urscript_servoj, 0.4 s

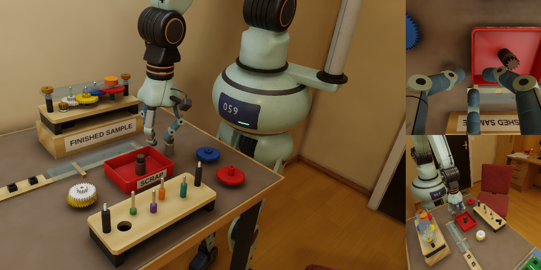R joints 4 31 120 1 23 34, 411 -27 77, 1 0 -100, 78 -63 1, 28, tips 0 -22 146, 19 11 147, -19 11 147. Torso joints 304. Base. Camera 902 434 452, -73 -49 -48, -60 80 10
servoj([0.0636, 0.5379, 2.0989, 0.0210, 0.3947, 0.5987])
rq_move(204)
set_thumb([0.000, -0.022, 0.146])
set_index([0.019, 0.011, 0.147])
set_middle([-0.019, 0.011, 0.147])
set_torso([0.304])
set_base([0.000, 0.000, 0.0000])

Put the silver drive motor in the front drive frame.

servoj([0.0847, 0.4860, 2.2629, 0.0175, 0.2973, 0.5789])
set_thumb([0.000, -0.022, 0.147])
set_index([0.020, 0.011, 0.147])
